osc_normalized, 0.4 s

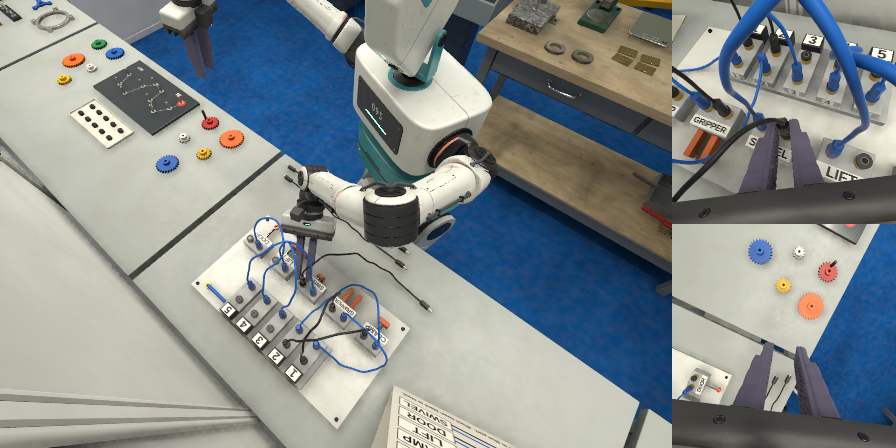R 477 -302 1221, 9 -9 -99, -76 -65 -1, 27. L 457 203 935, 40 51 -76, 78 -63 -1, 14. Base. Camera 527 524 1767, -23 -44 -87, -89 45 0

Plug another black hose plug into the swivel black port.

[0.000, 0.000, 0.000, 0.000, 0.000, 0.000, 0.58, 0.000, 0.002, -0.034, 0.000, 0.000, 0.000, 0.99, 0.000, 0.000, 0.000]
